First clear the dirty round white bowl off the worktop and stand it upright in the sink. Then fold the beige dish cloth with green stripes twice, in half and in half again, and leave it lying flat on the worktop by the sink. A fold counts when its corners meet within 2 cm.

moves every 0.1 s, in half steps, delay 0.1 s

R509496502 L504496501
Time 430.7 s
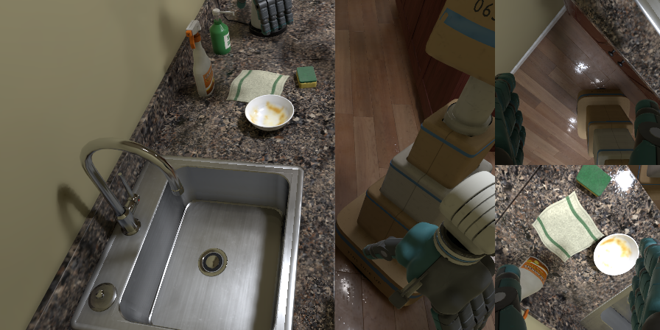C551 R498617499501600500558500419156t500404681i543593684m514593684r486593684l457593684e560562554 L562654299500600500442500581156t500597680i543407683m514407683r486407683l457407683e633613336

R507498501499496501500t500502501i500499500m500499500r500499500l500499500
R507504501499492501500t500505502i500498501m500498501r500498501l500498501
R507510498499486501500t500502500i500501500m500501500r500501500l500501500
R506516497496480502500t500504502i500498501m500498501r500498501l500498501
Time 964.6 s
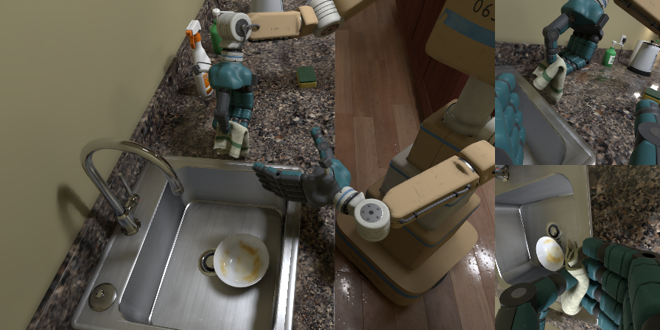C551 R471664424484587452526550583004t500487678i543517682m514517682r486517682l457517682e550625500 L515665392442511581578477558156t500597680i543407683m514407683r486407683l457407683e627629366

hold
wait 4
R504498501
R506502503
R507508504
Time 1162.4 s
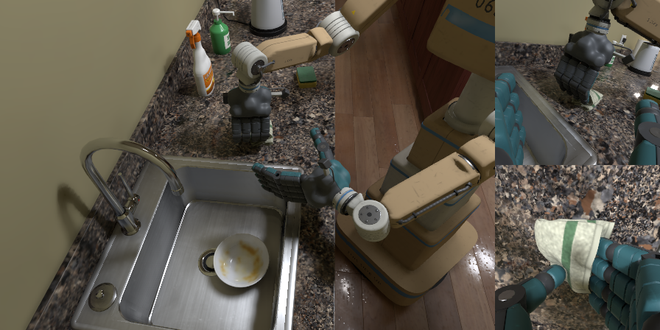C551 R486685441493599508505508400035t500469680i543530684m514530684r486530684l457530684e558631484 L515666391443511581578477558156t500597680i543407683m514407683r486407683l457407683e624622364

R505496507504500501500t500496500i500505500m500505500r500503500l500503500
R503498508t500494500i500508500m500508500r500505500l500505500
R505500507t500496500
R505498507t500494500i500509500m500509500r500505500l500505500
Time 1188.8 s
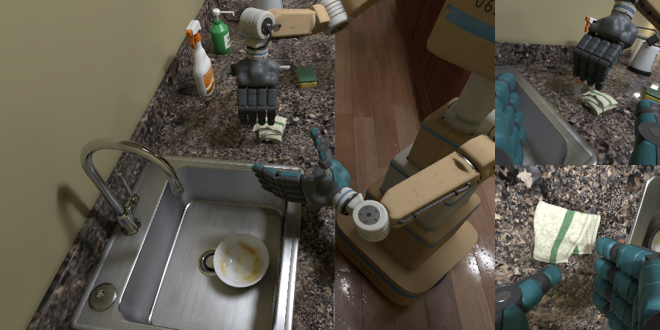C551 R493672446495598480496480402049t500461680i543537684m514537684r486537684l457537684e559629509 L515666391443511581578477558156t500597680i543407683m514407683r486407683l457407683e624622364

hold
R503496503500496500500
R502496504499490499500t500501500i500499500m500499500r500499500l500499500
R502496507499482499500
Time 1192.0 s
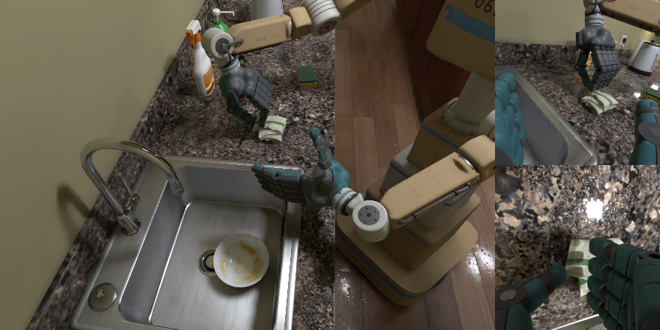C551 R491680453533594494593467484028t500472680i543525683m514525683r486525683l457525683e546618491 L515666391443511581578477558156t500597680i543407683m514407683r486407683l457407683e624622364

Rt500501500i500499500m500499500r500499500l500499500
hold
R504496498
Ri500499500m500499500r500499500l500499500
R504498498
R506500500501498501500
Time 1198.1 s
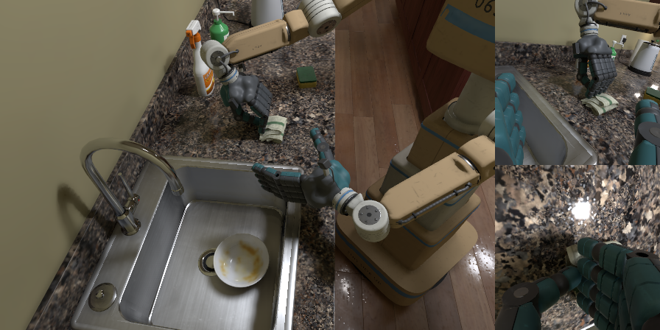C551 R494686452543590493589457485000t500492676i543510682m514510682r486510682l457510682e544615485 L515666391443511581578477558156t500597680i543407683m514407683r486407683l457407683e624623364

hold
Rt500512495
Rm500494498
R508494500i500494498r500494498l500494498
hold
Ri500493497m500493497r500493497l500493497
R507494501
Rt500512494
hold
R506494500
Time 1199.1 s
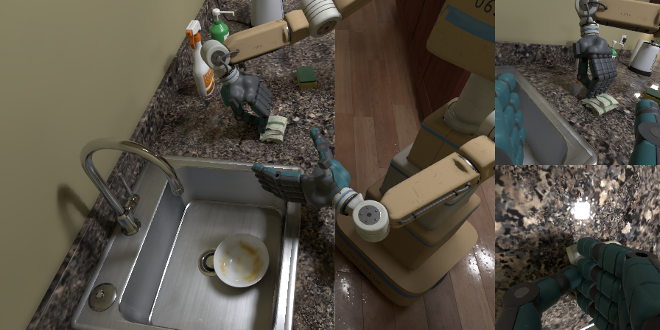C551 R494686452543590494589457485000t500492677i543510682m514510683r486510682l457510682e544615485 L515666391443511581578477558156t500597680i543407683m514407683r486407683l457407683e624623364

R507492498
R507488498
R507488501
R504486501
R504486501
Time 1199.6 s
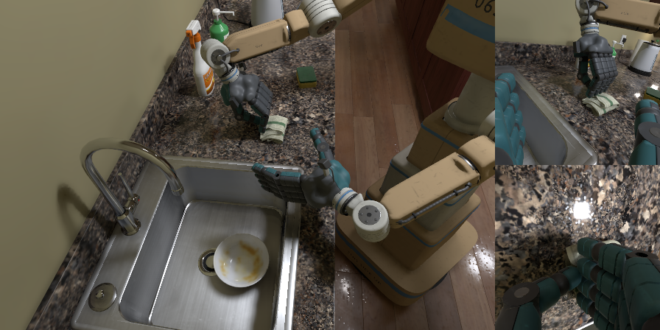C551 R494685452543590494589457485000t500492677i543510682m514510682r486510682l457510682e544616486 L515666391443511581578477558156t500597680i543407683m514407683r486407683l457407683e624623364

R504486498500498500500
R506488497
R507488495500496500500
R508488497500494500500
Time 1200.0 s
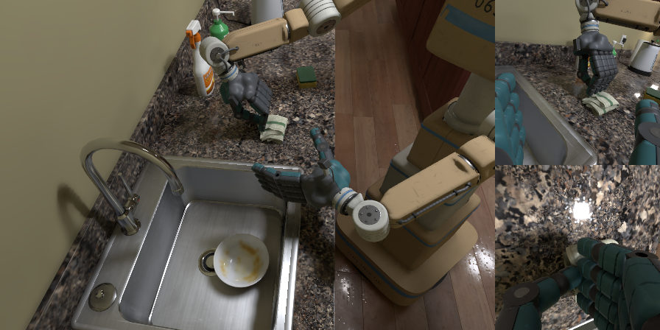C551 R494683452543590494589457486000t500492677i543510682m514510682r486510682l457510682e544615485 L515666391443511581578477558156t500597680i543407683m514407683r486407683l457407683e624623364

R508492494500492500500
R510494493500492500500
R511494491500492500500
R511494494500492500500
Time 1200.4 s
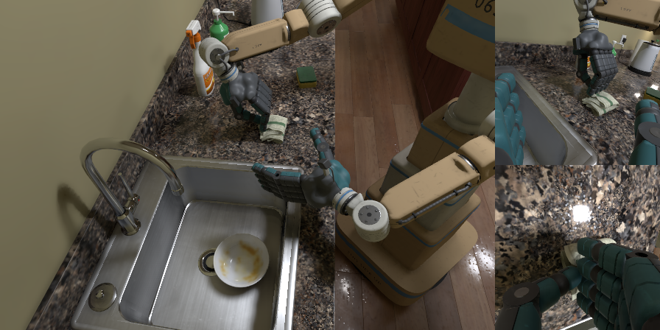C551 R494682451544590496589456491000t500492677i543510682m514510682r486510682l457510682e544615483 L515666391443511581578477558156t500597680i543407683m514407683r486407683l457407683e624623364

R511494494500492500500
R511494494500494500500
R510494495500496500500
R508496497
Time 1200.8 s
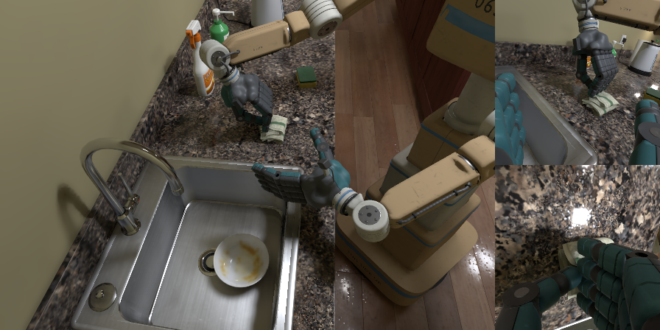C551 R496682449544590499590456496000t500492677i543510682m514510682r486510682l457510682e544615482 L515666391443511581578477558156t500597680i543407683m514407683r486407683l457407683e624623364

R507496498500498500500
hold
hold
hold
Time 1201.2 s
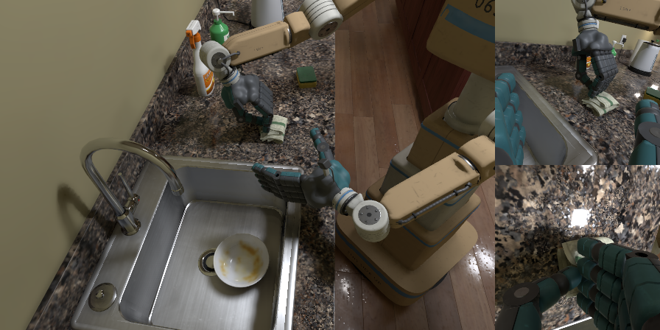C551 R496683449544590500590456498000t500492677i543510682m514510682r486510682l457510682e544615481 L515666391443511581578477558156t500597680i543407683m514407683r486407683l457407683e624623364

R507494498500498503500
R510494495500496503500
R511496494500494500500
R511496494500492500500
R511494491500492500500
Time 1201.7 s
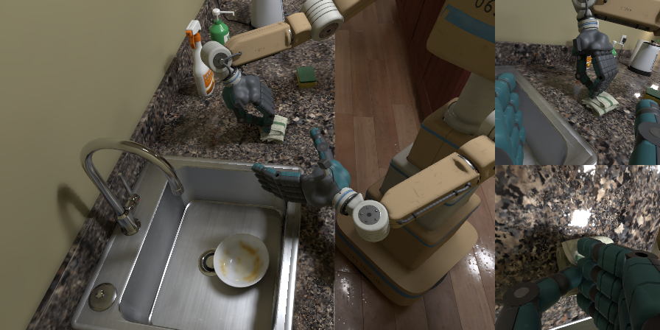C551 R497683448544590501590456501000t500492677i543510682m514510682r486510682l457510682e545616480 L515666391443511581578477558156t500597680i543407683m514407683r486407683l457407683e624623364

R512494492500492500500
R512494492500492500500
R511496494500492500500
R510496495500492500500
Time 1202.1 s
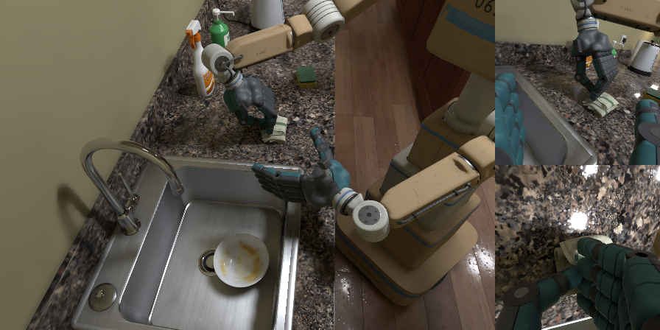C551 R498682446544590504590456506000t500492677i543510682m514510682r486510682l457510682e545616479 L515666391443511581578477558156t500597680i543407683m514407683r486407683l457407683e624623364

R510494495
R510494495500498500500
R507496498500498500500
hold
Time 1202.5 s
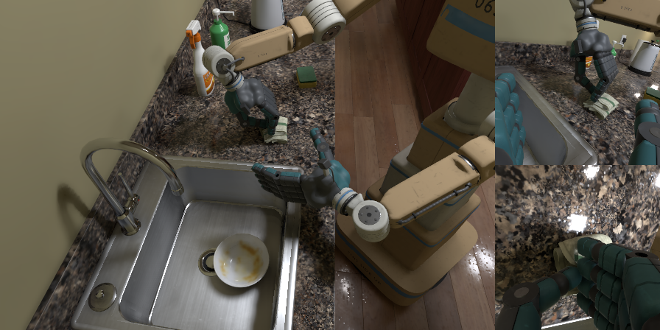C551 R499682445544590505589456509000t500492677i543510682m514510682r486510682l457510682e546617477 L515666391443511581578477558156t500597680i543407683m514407683r486407683l457407683e624623364

hold
R507494501
hold
hold
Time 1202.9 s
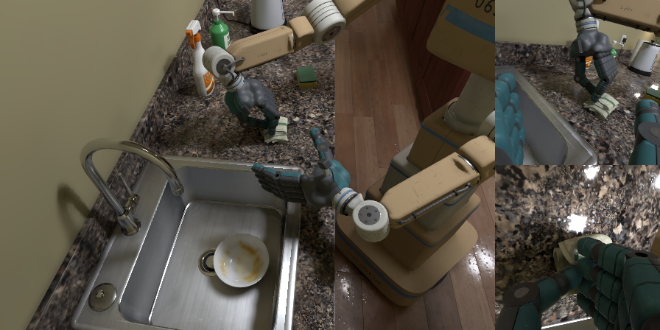C551 R499682445544590506589456510000t500492677i543510682m514510682r486510682l457510682e546617477 L515666391443511581578477558156t500597680i543407683m514407683r486407683l457407683e624623364

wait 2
R504494498500500503500
R506494497
R507496493499500504500
R507496490499500504500
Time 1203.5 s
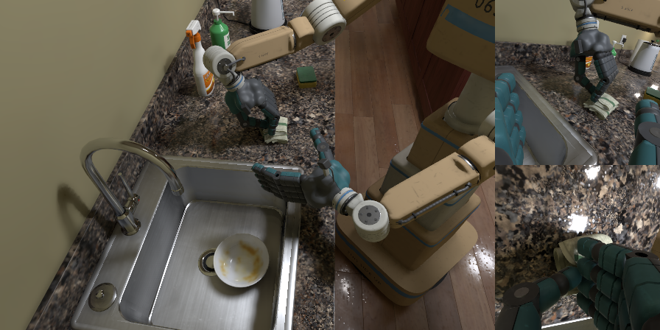C551 R499682445543590506590457510000t500492677i543510682m514510682r486510682l457510682e546617478 L515666391443511581578477558156t500597680i543407683m514407683r486407683l457407683e624623364

R507496493499500504500
R507496493500500506500
R507496490499500507500
R507494487499500507500
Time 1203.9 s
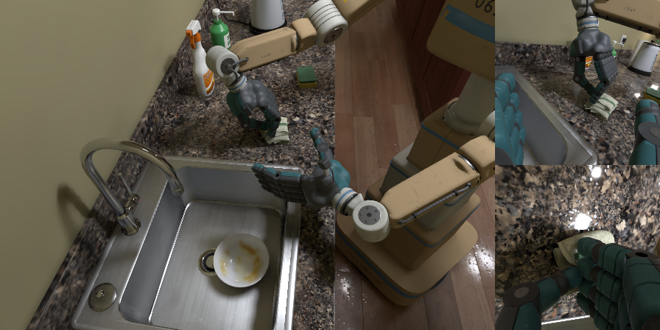C551 R499683443539592505591460510000t500492677i543510682m514510682r486510682l457510682e548619478 L515666391443511581578477558156t500597680i543407683m514407683r486407683l457407683e624623364

R505494488
R507494490499500504500
R505494488499500507500
R507496490499500507500
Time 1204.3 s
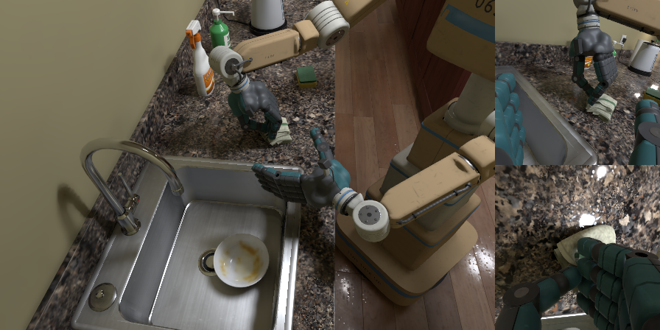C551 R499682440535593505593464511000t500492677i543510682m514510682r486510682l457510682e549621478 L515666391443511581578477558156t500597680i543407683m514407683r486407683l457407683e624622364

R505496491499500504500
R505496494499500504500
R505494494
R506496497500500503500
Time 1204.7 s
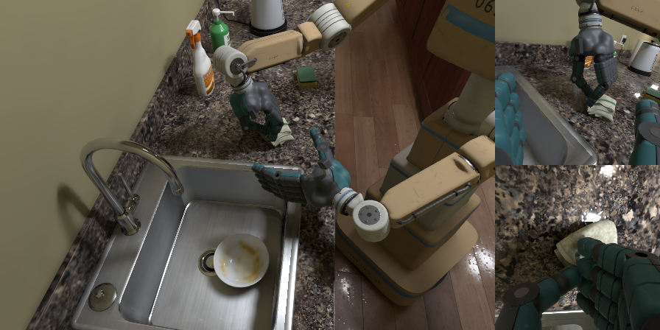C551 R499682438531595504594468511000t500492677i543510682m514510682r486510682l457510682e551623478 L515666391443511581578477558156t500597680i543407683m514407683r486407683l457407683e624622364

R504496498
hold
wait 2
R507494501
R510494504499498501500
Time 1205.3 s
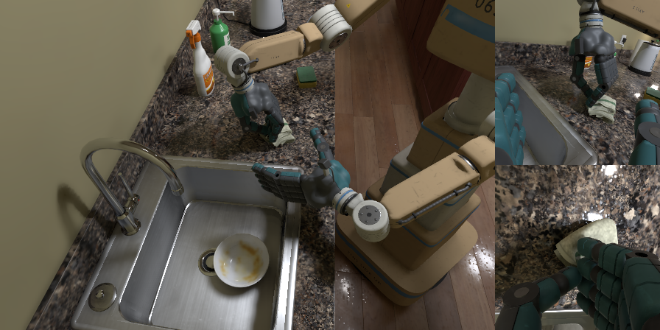C551 R499682438530595504595469511000t500492677i543510682m514510682r486510682l457510682e551623478 L515666391443511581578477558156t500597680i543407683m514407683r486407683l457407683e624622364

R512496505500496503500
R513498507500494503500
R514498505500494503500
R513498507500494503500
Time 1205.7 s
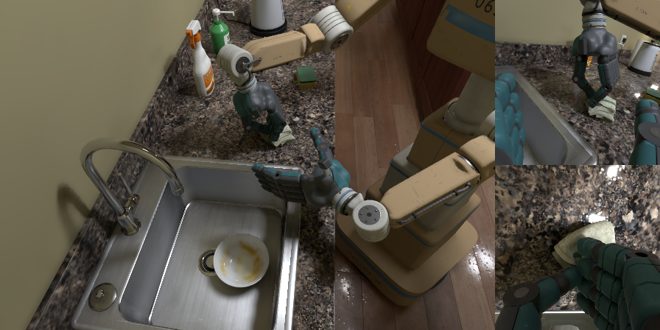C551 R501682439529596505595471514000t500492677i543510682m514510682r486510682l457510682e553625480 L515666391443511581578477558156t500597680i543407683m514407683r486407683l457407683e624622364

R510498504499494501500
R509498502499494501500
R509500502
R507502501501498501500
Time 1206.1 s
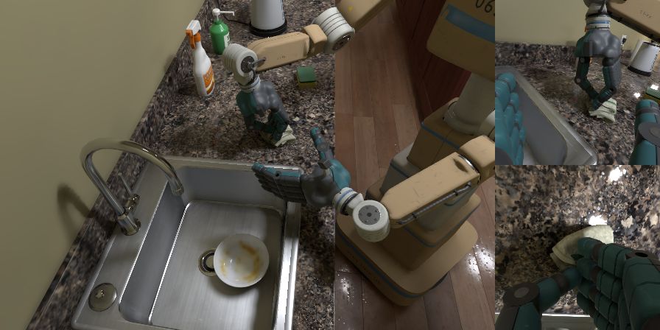C551 R503683440527596505594472518000t500492676i543510682m514510682r486510682l457510682e554628482 L515666391443511581578477558156t500597680i543407683m514407683r486407683l457407683e624622364

R507506501
R507506501
R507506501
R506504500
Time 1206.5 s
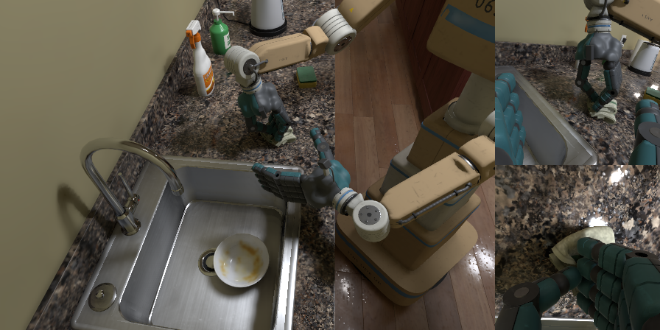C551 R503685440527596506594473519000t500492676i543510682m514510682r486510682l457510682e555629482 L515666391443511581578477558156t500597680i543407683m514407683r486407683l457407683e624622364

R504504501
hold
R504496501
L509492502
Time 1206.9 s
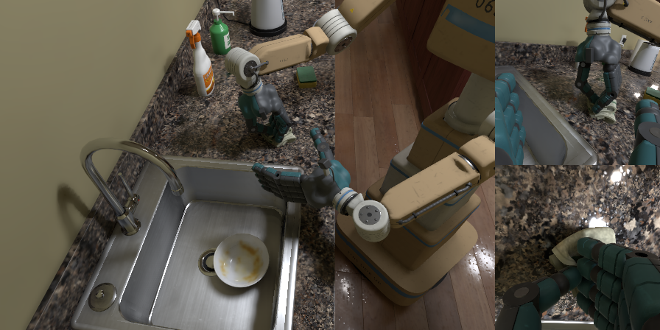C551 R504686440527596506594473519000t500492676i543510682m514510682r486510682l457510682e556629482 L515666391443511581578477558156t500597680i543407683m514407683r486407683l457407683e624622364

R503496500
hold
hold
hold
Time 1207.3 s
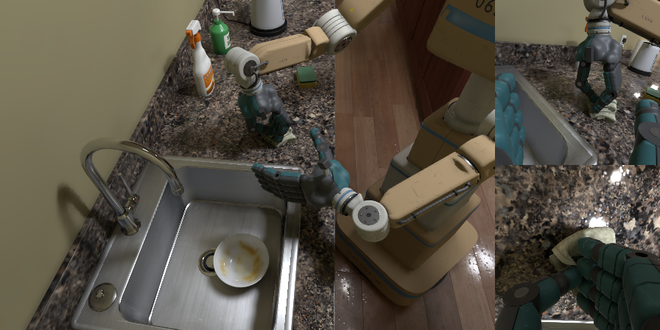C551 R503685440527596506594473519000t500492676i543510682m514510682r486510682l457510682e556629482 L515666391443511581578477558156t500597680i543407683m514407683r486407683l457407683e624622364

hold
R506498500499496499500t500510496i500495498m500494498r500495498l500495498
R507496501497492497500t500501500i500499500m500499500r500499500l500499500
R506496503498492496500t500492503i500504501m500504501r500504501l500504501
R506498503501494496500t500489504i500505501m500505501r500505501l500505501
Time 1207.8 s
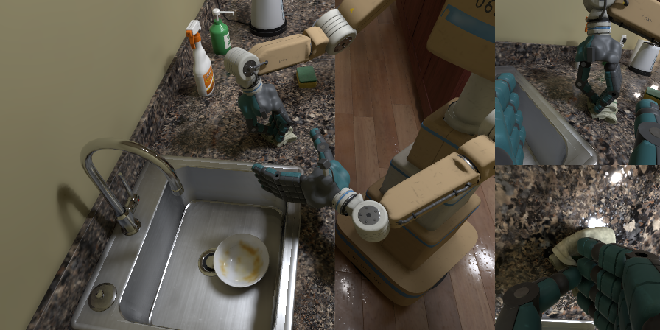C551 R504685440528596506593472523000t500492677i543511683m514511683r486510683l457510683e555629482 L515666391443511581578477558156t500597680i543407683m514407683r486407683l457407683e624622364

R507500501503496497500t500487504i500506501m500507501r500507501l500506501
R509500502500496500500t500488504i500504501l500504501
R509500502t500485503i500505500m500508500r500508500l500505500
R509500502499498504500i500503500m500506500r500506500l500503500
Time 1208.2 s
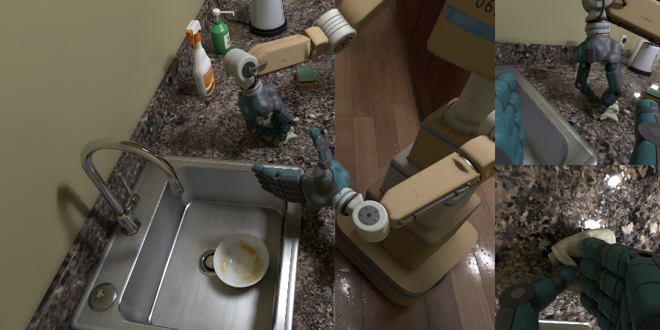C551 R504685440529595508592470526005t500485679i543516683m514516683r486516683l457516684e555628481 L515666391443511581578477558156t500597680i543407683m514407683r486407683l457407683e624622364

R509500502499500507500t500484503i500505500m500508500r500508500l500504500
R509502502499500507500t500486502m500507500r500507500
R509502502499500507500t500485502i500503500m500508500r500508500l500503500
R510502501497502506500m500507500r500507500
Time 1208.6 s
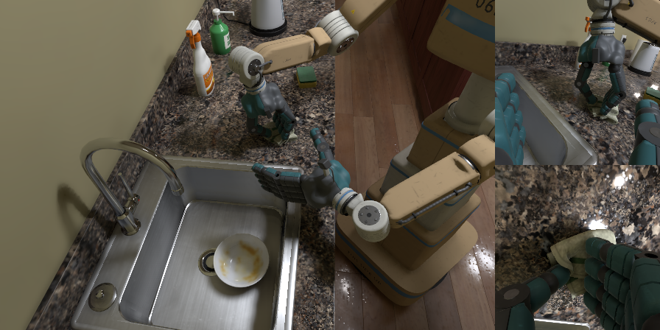C551 R505685440525597507593475527022t500474681i543521683m514521683r486521683l457521683e557630483 L515666391443511581578477558156t500597680i543407683m514407683r486407683l457407683e624622364

hold
Rt500502499m500501500r500501500
Rt500507498m500499500r500499500
Rt500508498
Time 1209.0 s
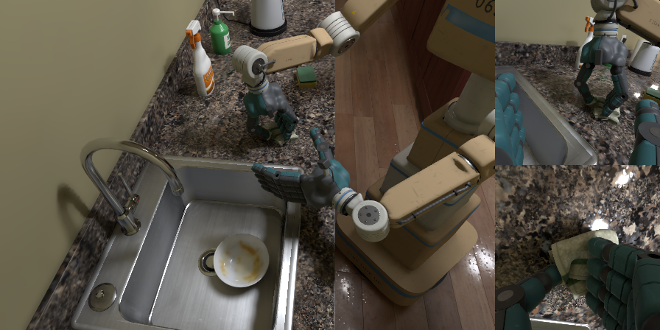C551 R506686440523597506594476526030t500468681i543524683m514524683r486524683l457524683e559632484 L515666391443511581578477558156t500597680i543407683m514407683r486407683l457407683e624622364

hold
hold
hold
R503494500499500507500
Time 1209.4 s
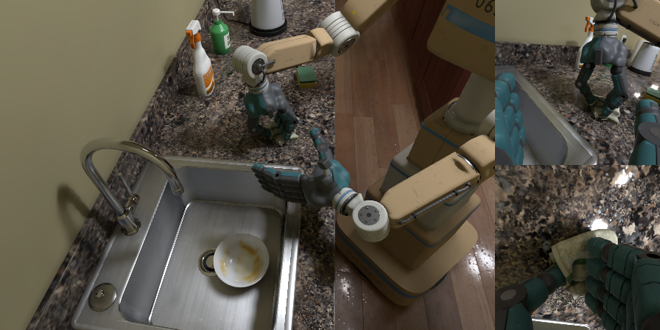C551 R506686440523597506594476526025t500473680i543523683m514523683r486523683l457523683e559632484 L515666391443511581578477558156t500597680i543407683m514407683r486407683l457407683e624622364

R504492501498500514500t500501500m500499500r500499500
R509492502495500517500
R511492502495500517500t500507498i500497499m500497499r500497499l500497499
R510494504496500513500t500514495i500495498m500495498r500495498l500495498
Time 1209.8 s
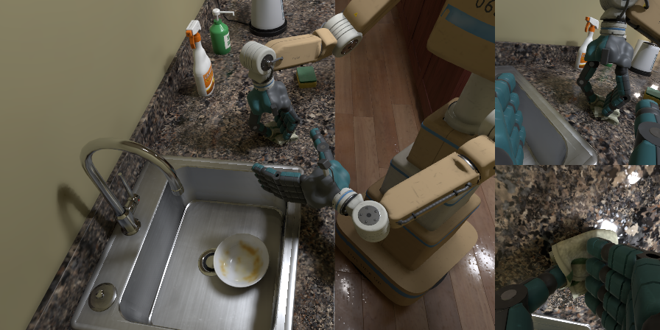C551 R507685441514599503595486527023t500473680i543522683m514522683r486522683l457522683e562635487 L515666391443511581578477558156t500597680i543407683m514407683r486407683l457407683e624622364

R509496502t500519493i500492498m500492498r500492498l500492498
R510496501499500504500t500516494i500493498m500493498r500493498l500493498
R510494501t500512496i500494499m500494499r500494499l500494499
R511496502t500508497i500495499m500495499r500495499l500495499
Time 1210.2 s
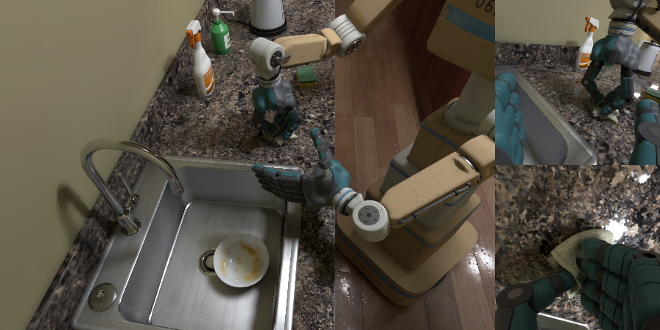C551 R508684441508600502596491527002t500488675i543516681m514516681r486516681l457516681e565638490 L515666391443511581578477558156t500597680i543407683m514407683r486407683l457407683e624622364

R510496501500500497500i500495499m500495499r500495499l500495499
Rt500508497i500495499m500495499r500495499l500495499
hold
hold
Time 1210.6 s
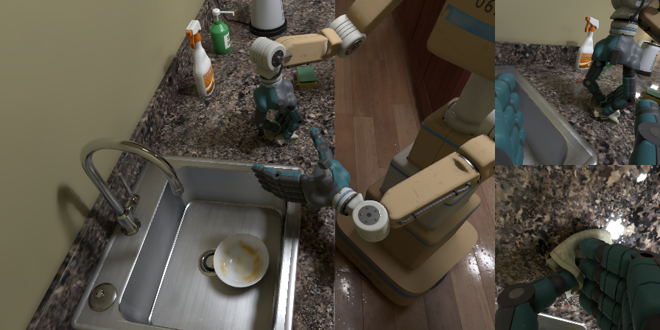C551 R509684441510600502596490527000t500488676i543513682m514513682r486513682l457513682e566638491 L515666391443511581578477558156t500597680i543407683m514407683r486407683l457407683e624622364

Rt500509497i500495499m500495499r500495499l500495499
hold
hold
Rt500510496i500494498m500494498r500494498l500494498
hold
Rt500511496
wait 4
R501498501
hold
R503498500
hold
R503498500
hold
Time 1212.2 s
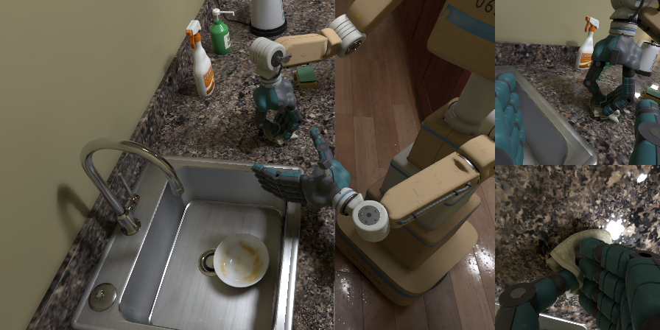C551 R509684441510600502596490527000t500489676i543513682m514513682r486513682l457513682e566638491 L515666391443511581578477558156t500597680i543407683m514407683r486407683l457407683e624622364

R501492499500498503500
R501488499499496507500
R501482499496494510500
R500474500495492512500
R496468499494490516500
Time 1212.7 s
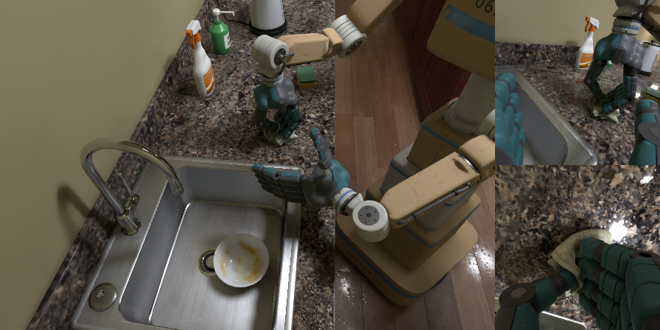C551 R508683441505600501595494530000t500489676i543513682m514513682r486513682l457513682e567639492 L515666391443511581578477558156t500597680i543407683m514407683r486407683l457407683e624622364

R493468496494488516500
R491468495494486516500
R490468493492486517500t500511495i500494498m500494498r500494498l500494498
R490468496494488519500
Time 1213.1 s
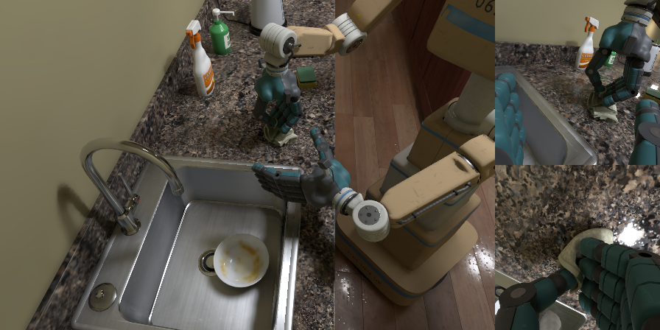C551 R506676440494600496592507538000t500488676i543513682m514513682r486513682l457513682e568639495 L515666391443511581578477558156t500597680i543407683m514407683r486407683l457407683e624622364

R490466499494488519500
R487466499495486517500i500494498m500494498r500494498l500494498
R487466496496484516500
R484466494498486517500
